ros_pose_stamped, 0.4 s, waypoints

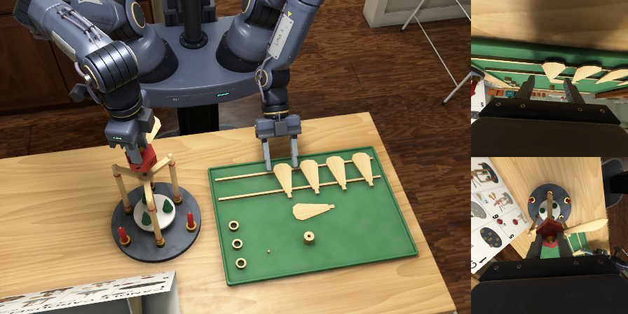R 560 -164 296, 2 5 -100, -94 33 0, 30. L 471 168 53, 71 0 -71, -1 100 0, 59. Base. Camera 1182 -77 1082, -59 10 -80, 16 99 1
right_pose: {position: {x: 0.5601, y: -0.1641, z: 0.2957}, orientation: {x: -0.577, y: 0.816, z: 0.014, w: 0.023}}
right_gripper: {position: 0.0299}
left_pose: {position: {x: 0.4709, y: 0.1680, z: 0.0533}, orientation: {x: -0.003, y: 0.924, z: 0.000, w: 0.383}}
left_gripper: {position: 0.0587}
base: {forward: 0.0000, left: 0.0000, turn_left: 0.000}

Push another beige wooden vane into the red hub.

right_pose: {position: {x: 0.5585, y: -0.1642, z: 0.2958}, orientation: {x: -0.570, y: 0.822, z: 0.000, w: 0.002}}
left_pose: {position: {x: 0.4762, y: 0.1726, z: 0.0246}, orientation: {x: -0.003, y: 0.924, z: 0.000, w: 0.383}}
